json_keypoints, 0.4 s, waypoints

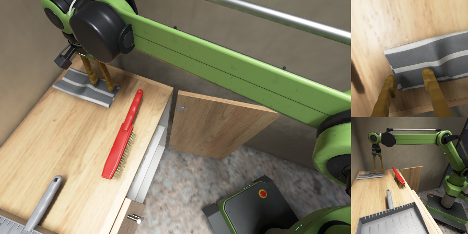R 850 514 859, 1 0 -100, 72 69 1, 46. Camera 428 497 1384, 36 -26 -90, -43 -90 9
{"arm": {"points": [849.0, 513.8, 978.6, 826.0, 491.4, 858.4, 873.3, 536.8, 858.8]}}

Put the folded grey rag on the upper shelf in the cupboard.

{"arm": {"points": [849.2, 513.1, 939.1, 826.0, 490.5, 818.9, 873.3, 535.9, 819.2]}}
